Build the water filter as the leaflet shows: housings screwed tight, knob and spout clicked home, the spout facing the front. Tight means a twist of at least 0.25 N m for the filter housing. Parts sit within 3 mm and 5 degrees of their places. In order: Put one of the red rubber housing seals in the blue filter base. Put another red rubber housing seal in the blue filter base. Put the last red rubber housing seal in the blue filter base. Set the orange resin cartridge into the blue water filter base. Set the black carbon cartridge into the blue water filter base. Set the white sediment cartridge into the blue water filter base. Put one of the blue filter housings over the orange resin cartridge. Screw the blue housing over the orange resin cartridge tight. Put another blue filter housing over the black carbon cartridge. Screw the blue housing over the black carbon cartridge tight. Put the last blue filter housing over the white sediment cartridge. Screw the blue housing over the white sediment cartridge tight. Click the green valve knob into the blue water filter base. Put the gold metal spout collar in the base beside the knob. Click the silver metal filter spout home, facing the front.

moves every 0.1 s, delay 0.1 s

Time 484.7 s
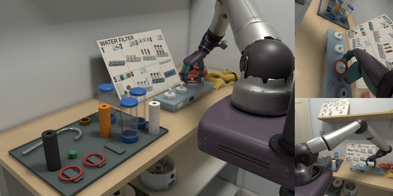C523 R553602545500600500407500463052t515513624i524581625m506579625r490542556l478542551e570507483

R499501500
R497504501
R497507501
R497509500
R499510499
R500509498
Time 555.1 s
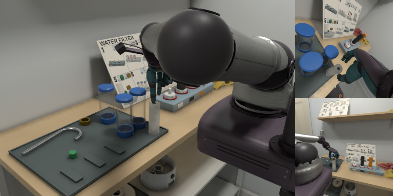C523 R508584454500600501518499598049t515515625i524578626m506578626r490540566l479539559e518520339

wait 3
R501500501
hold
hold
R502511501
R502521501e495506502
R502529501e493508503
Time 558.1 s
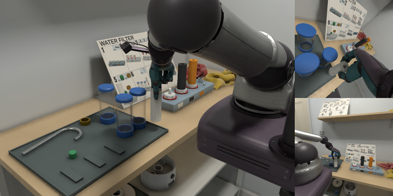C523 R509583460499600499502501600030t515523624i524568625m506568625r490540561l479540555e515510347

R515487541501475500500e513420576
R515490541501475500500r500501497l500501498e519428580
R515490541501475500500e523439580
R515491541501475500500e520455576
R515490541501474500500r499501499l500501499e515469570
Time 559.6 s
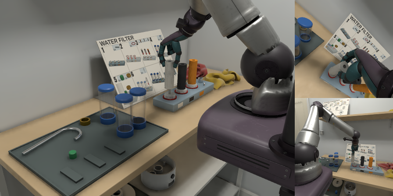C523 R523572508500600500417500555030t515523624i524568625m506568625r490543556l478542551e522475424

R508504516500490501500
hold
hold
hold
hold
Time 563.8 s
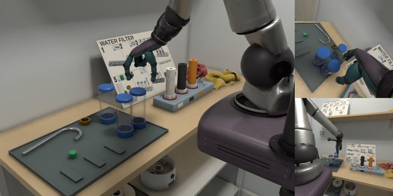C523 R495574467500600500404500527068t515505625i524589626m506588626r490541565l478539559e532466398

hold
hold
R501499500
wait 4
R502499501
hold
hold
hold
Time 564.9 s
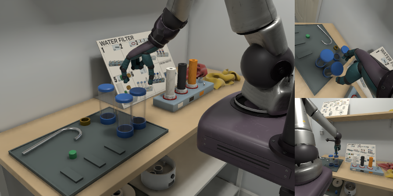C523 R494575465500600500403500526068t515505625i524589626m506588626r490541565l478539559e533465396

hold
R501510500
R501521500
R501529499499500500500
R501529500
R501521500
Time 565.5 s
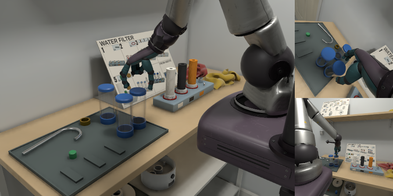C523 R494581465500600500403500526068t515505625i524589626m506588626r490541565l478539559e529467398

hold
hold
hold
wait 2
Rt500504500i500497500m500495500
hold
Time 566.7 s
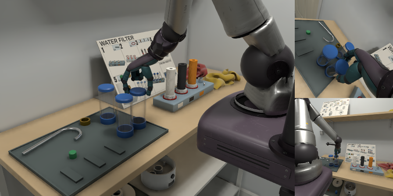C523 R494585465500600500403500526056t515511625i524583626m506581626r490541565l478539559e524470401

Ri500496500
R502494500i500495500e502499496
R504485501t500508499i500498499m500496499
R508473505t501523497i499492498m500489497r500500498l501500498
R514460511500499500500t502535492i499486497m499484495r500500497
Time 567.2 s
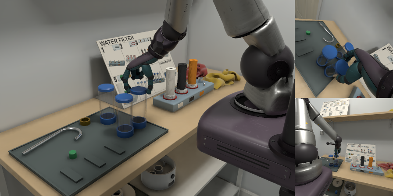C523 R494583465500600500403500526053t515511624i524579625m506579625r490541565l478539559e525470400

R523453518500498500500t503536491i498483497m499482495r500500497l501500497e537481497
R532449525500497500500t503536491i498481497m499481495r500500497e535483501
R540451531500497500500r500500497l501500498e529486506
R544453534500497500500r500500497l500500498e523490511
R547456537500496500500r500500497l500500498e517493516
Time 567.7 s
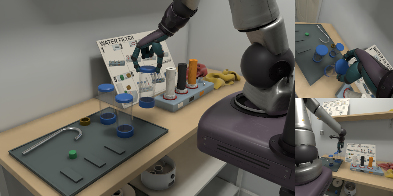C523 R504565473500600500403500523050t516513624i523579625m505577625r490540561l479539555e538463399

R548458538500496500500e510496519
R548460540500496500500t502537490r500501498l500501498e503499525
R548462542500496499500e497502530
R547466545500496499500e491506538
R546469548500496499500r499501499l500501499e487511547
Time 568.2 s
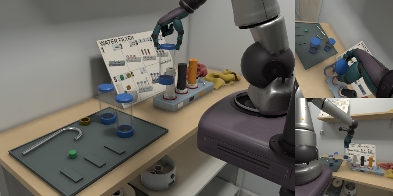C523 R521549489500600500402500518050t516513624i523579625m505578625r490541558l479540552e542461407

R544474551499496500500e486515555
R542478555499495500500e488519562
R540483558500495500500t501537490r500501499l500501499e492524568
R538489561500496500500e498527571
R536494563500496500500e504531572
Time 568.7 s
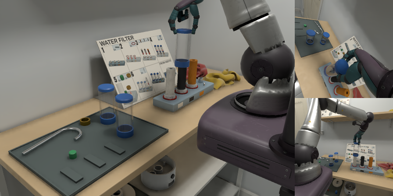C523 R537540510500600500401500512050t515513624i523579625m505578625r490542556l478542551e537467428

R533498564500496501500e512534572
R531501564500496501500e519536569
R530503563500496501500e525538565
R527505556e527536557
R522508546501497500500
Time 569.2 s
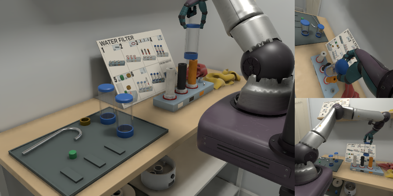C523 R549540535500600499400500506050t515513624i523579625m505578625r490543556l478542551e540480455

R515509532
R508506517
hold
hold
hold
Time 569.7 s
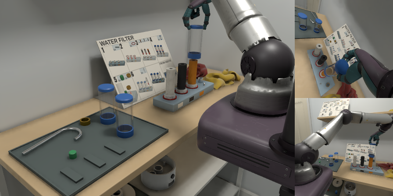C523 R553542546500600500400500504050t515513624i523579625m505578625r490543556l478542551e548489468

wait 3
R499498498
hold
hold
R500499498
hold
hold
R500509500500496500500
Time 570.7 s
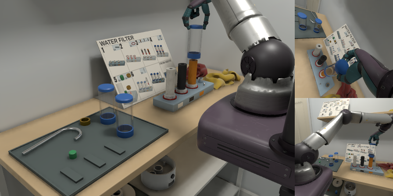C523 R553542546500600500400500504050t515513624i523579625m505578625r490543556l478542551e547488467

R500521501500491500500
R500534501500485500500
R500541501500481500500
R500544499500479501500e502528520
R500546498500478501500e505526519
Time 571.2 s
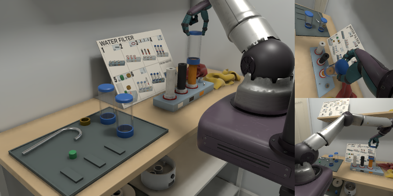C523 R553551546500600500400500492050t515513624i523579625m505578625r490543556l478542551e548493471

R500546497500478501500e507524517
R500545497500479500500
R500540497500484500500
R500533497
R500521497500501500500
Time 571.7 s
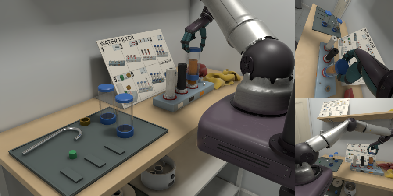C523 R553568546500600500407500464050t515513624i523579625m505578625r490543556l478542551e550502478

R501511496500513500500
R500503496500532500500
R501501498500549500500t501536490i498480496m501481494e479471475
R500501498500562500500
R500501498500567500500e466467462
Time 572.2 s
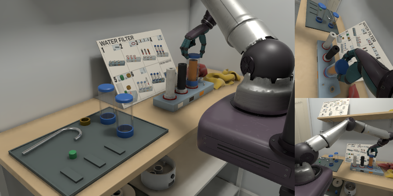C523 R553574545500600500401500486050t514514624i524579625m506578625r490543556l478542551e548499475

R500501498500570500500
R501501498500570500500t505537491i498482497e459476456
R501501498500571500500
R501501498500570500500e451492455
R500501498500569500500
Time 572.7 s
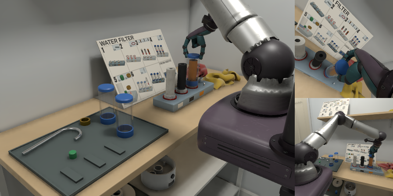C523 R553574546500600499428500569050t513513624i524578625m507577625r490543556l478542551e534488460

R500501498501567499500e442517461
R500501498501564499500t507537490i497482496
R499501498501560499500e436550473
R499500498501552499500
R498500499501535499500
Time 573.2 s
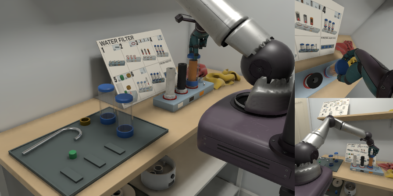C523 R553574545499600499508501600050t515513624i524578625m507578625r490543556l478542551e513494446

hold
hold
hold
hold
R499500500500500500500
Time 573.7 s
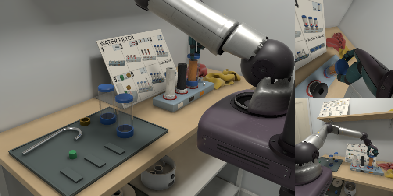C523 R553574545500600500538500593050t515513624i523578625m506578625r490543556l478542551e504505443

R501499499
hold
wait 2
R499500500500499500500t503527495i499487498m500487497
R498501500500496500500t501508499i500496499m500496499
R498501500500482500500t500499500i500501500m500501500
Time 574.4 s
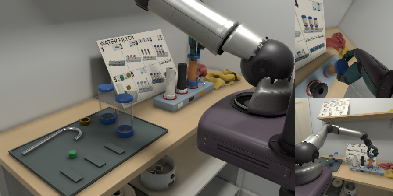C523 R553574545500600500538500593050t516513624i523579625m506578625r490543556l478542551e504504443

R498502499499466501500t500497500i500503500m500503500
R499502499499451501500t500494500i500505500m500505500e573429515
R500500499500441501500t500491500i500510500m500510500r500498503l500500503
R501496500502434501500t500495500i500507500m500510500r500498506l501498505
R500494501503430501500t500499500i500502500m500504500r500499504l501498506
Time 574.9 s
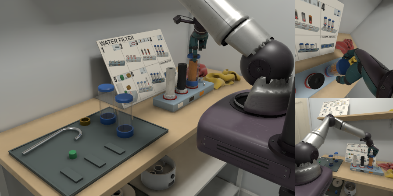C523 R553576545500600497496503600064t515506624i524586625m506585625r490542557l478542552e521487447

R500495501502427501500m500499500r500500502l500499503
R500497501502426501500r500500502l500500502
R501498499501426502500t500501500l500500502e543524547
R502499499500426502500r500500502
R503499498500426502500r500500502
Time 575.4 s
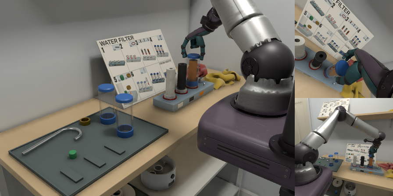C523 R552574546501600500416501554068t515505624i524588625m506588625r490541563l478540558e544484462

R503499498499426501500r500500502l501499501e528546544
R504500497499435501500r500500502
R503500497499455500500
hold
hold
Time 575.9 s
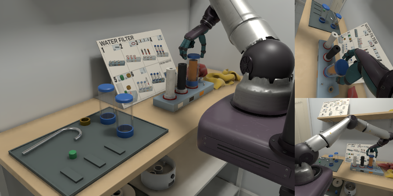C523 R552574546500600501405500467068t515505624i524588625m506588625r490541565l479539559e554499477

R500499498499497500500
hold
hold
hold
Rt500506500i500495500m500495500
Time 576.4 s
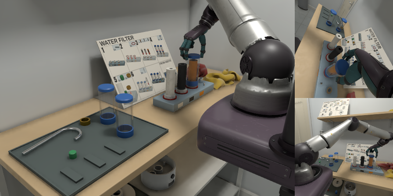C523 R553574545500600500409500460068t515505624i524588625m506588625r490541566l479539559e555501478

R501499499500501500500
R501499499500502500500t500505500i500495500m500495500
Rt500505500i500495500m500495500
R500499498501503500500i500495500m500495500
Rt500499500i501500500m500495500
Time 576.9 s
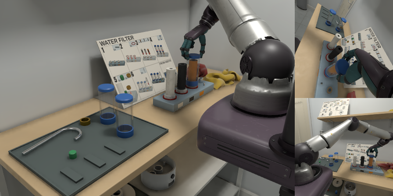C523 R553574545500600499408500461054t515512624i524581625m506581625r490541566l479539559e555501478

R500499498501503500500t500512499i499494500m500495499r500500499l500500499
R500499499500506500500t502527495i499488498m500489497r500500497l500500497
R500499499500523500500t503537491i498482497m500484495l501500497
R500499499500543500500m500483495r500500497e487473478
R500499498500560500500t503537490i498481497m499481495r500500497l501501498
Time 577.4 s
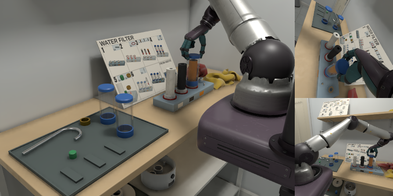C523 R553575545500600500404500473050t515514624i524579625m506580625r490540563l479539557e554499477

R499499498500568501500l500500498
R500499499500571501500r500500497l500500498e470463457
R500499499500572500500t504537490m500483495l500500498
R500499499501573500500r500501497l500501498
R500499498501573500500e455482454
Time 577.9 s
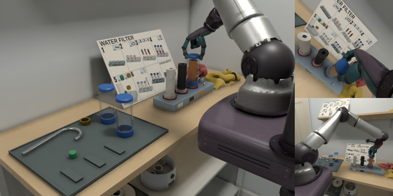C523 R553575545500600499419501559050t515514624i524578625m506578625r490540559l479540553e545485463

R500499498501570500500
R500499498501567500500t504538489r500501499l500501499e436513464
R500499499501563500500
R500499499501560499500e422551475
R499498500502553499500t506537490r499501499l500501499
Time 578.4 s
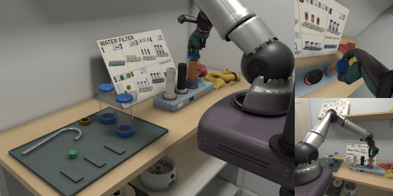C523 R553575545499600498497502600049t514515624i525579625m506579625r490542557l478541552e526484448

R499498500502538498500
hold
hold
hold
hold
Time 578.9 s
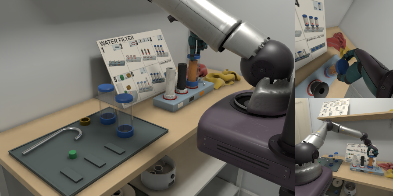C523 R553575545499600500538501593050t515514624i525579626m506579625r490543556l478542551e507499443

hold
Rt504527495i498487498m500487497
R500499500500496500500t501508499i499496499m500496499
R500499500500482500500t500499500i500501500m500501500e521475504
R500500500500466500500t500497500i500503500m500503500
R500500499500452500500t500495500i500505500m500505500e575436515
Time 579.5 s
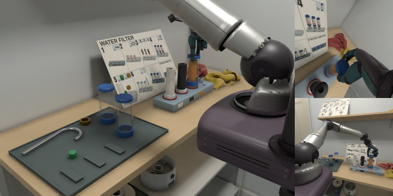C523 R553575545500600499530501595054t514512624i524580625m505581626r490543556l478542551e509498443

R501499499501444500500t501490500i500510500m501511500r500498503l500500503
R501497500502440500500t501493500i500506500m501506500r500498506l501498505
R500496500502435501500t500498500m501502500r500499504l501497506e567482530
R499496501502431501500r500500502l500499503e554501537
R500497500501428501500r500500502l500500502e546515543
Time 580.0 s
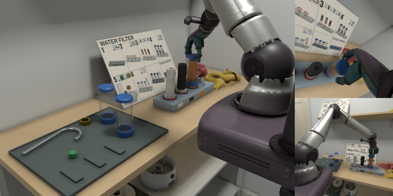C523 R553575545501600499457501590069t515504624i524588626m506589626r490541561l478540557e536479451

R501498499501426501500t500501500i499499500l500500502
R502499498500426502500r500500502
R503500498499426502500r500500502e532540547
R503500498499426501500r500500502l501500501
R503501497499430501500r500500502
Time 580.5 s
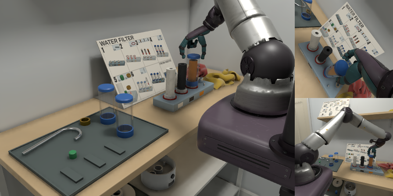C523 R552574546500600501401500514068t515505624i523588626m506588626r490541564l478540559e551487467

R503501497499448500500
R503501497498469500500
hold
hold
hold
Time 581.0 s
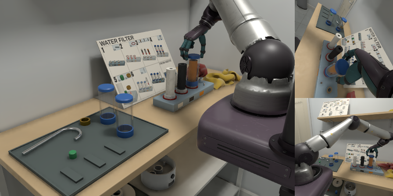C523 R553575545500600500408500460068t515505624i523588626m506588626r490541566l479540559e557499478

hold
R500499498500501500500t500505500i500496500m500495500
R500499498500502500500
Rt500505500i500496500m500495500
R500499499500502500500t500504500i500495500m500495500
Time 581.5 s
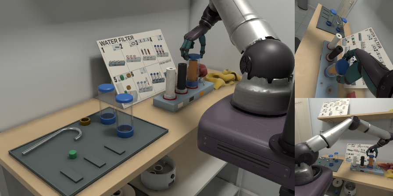C523 R553575545500600500408500460060t515509624i523584626m506584626r490541566l479540559e557499478

R500499499500502500500t500504500m500495500
R500499499500503500500t500504500i500495500m500494500
Rt500505500i500497500m500497499
R501499499501506500500t501519498i499491499m500491498r500500498l500500498
R501499499501523500500t503532493i499485498m499485496r500500497e493484488
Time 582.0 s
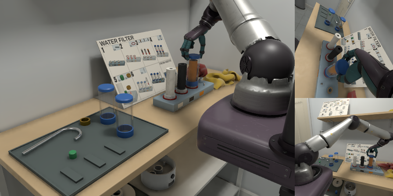C523 R553575545500600499407500463053t515512625i524580626m507580626r490541565l479540559e557499478

R500499499501543500500t503535491i498482497m499483495l501500497
R500499498500560500500t503536490i498480496m499480494r500500497
R499498498500569500500i498480496r500500497l501501498e476459460
R499498498500572500500l500500498
R500498498501572500500t503537490m500482495r500501497l500500498
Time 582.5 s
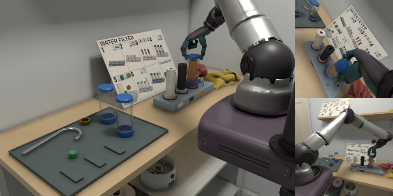C523 R553575545500600499403500524049t515514625i524578625m506577625r490541561l479540555e553489469

R500498498501572500500e462472454
R500498498501572500500t503538489i498483497m500484495r500501497l500501498
R500498498501569500500
R500499498501566500500e438509465
R500499499501562500500t505537490i498482497m500483495r500501499l500501498
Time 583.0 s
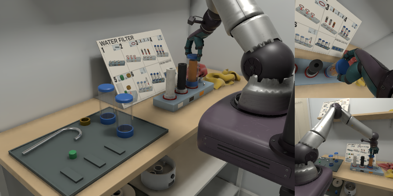C523 R553575545500600499464501593049t513514624i524578625m506578625r490541557l478541553e539479453

R500499499501559499500e417549476
R499498500501554499500
R499498500501539498500
R499498500501523498500
Rt506537490m500482495r500501499
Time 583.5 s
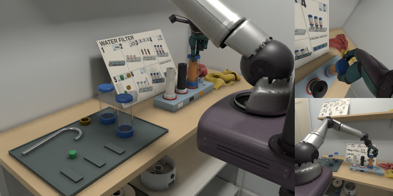C523 R553575545499600500533501594049t513515624i524578625m506578625r490542556l478542551e512493443

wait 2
R499498500500500500500
Rt504528494i498486498m500486497
R499498500500499500500t501510499i499495499m500495499
R499498500500496500500t500499500i500501500m500501500
R500499500500481500500t500497500i500503500m500503500e524474505
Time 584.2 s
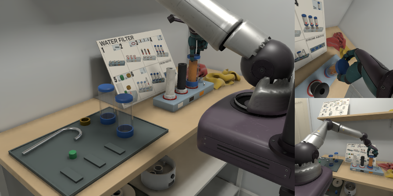C523 R553575545500600500538500592050t514514624i524579626m506578626r490543556l478542551e508498443

R500500499500466500500t500496500i500505500m500505500e558447510
R501500499500452500500t501490499i500511499m501511499r500498504l501498504
R501498499500445500500t501493500i500506500m501508499r500499504l500499503
R500496500501440500500t501497500m500503500r500498507l501498506
R499495501502435501500m500499500r500500504l500499503e567485529
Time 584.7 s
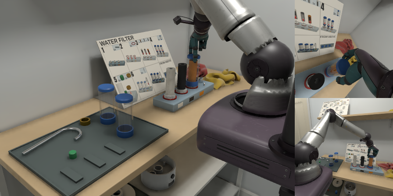C523 R553576545500600498497502600070t514504624i524589625m506589625r490542559l478540553e528481447

R499496501502430501500r500501503l500500503
R501497500501427501500t500501500m500499500r500500502l500500502
R501499499501426501500
R502499498500426502500l501500501e534534547
R503500498499426502500r500499501l501500501
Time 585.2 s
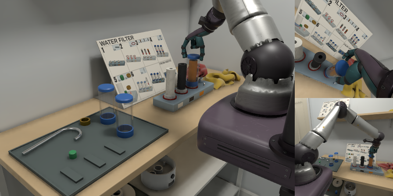C523 R552575546501600500420501559068t515505624i524588625m506588625r490541564l478539558e550480460

R503500498499426501500r500499501
R503501497499430501500
R503501497499448501500r500500501
hold
R502500497499487500500
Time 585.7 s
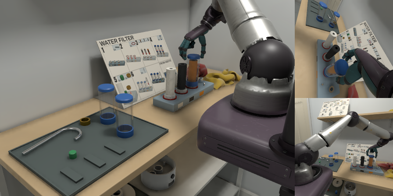C523 R552575546500600501405500470068t515505624i524588625m506588625r490540566l479539559e559495476

hold
hold
hold
hold
hold
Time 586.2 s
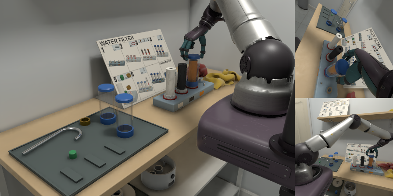C523 R553575545500600500409500460068t515505624i524588625m506588625r490540566l479539559e560498478

R500499499500501500500t500505500i500495500m500495500
hold
R500499499500502500500t500505500i500495500m500495500
R500499498500502500500t500505500i500495500m500495500
R500499498500503500500i500495500m500495500
Rt500504500i500499500m500495500
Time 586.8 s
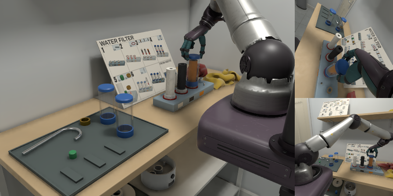C523 R553575545500600500408500461055t515512624i524582626m506581625r490540566l479539559e560498478

R500499499500502500500t500506500i499497500m500497500
R501499499500506500500t502520497i499491499m500491498r500500498l500500498
R500499499500523500500t503533493i498484498m500485496r500500497e493485489
R500499499500544500500t503535491i498482497m500483495l500500497
R500499498500560500500t503536490i498479496m499481494r500500497
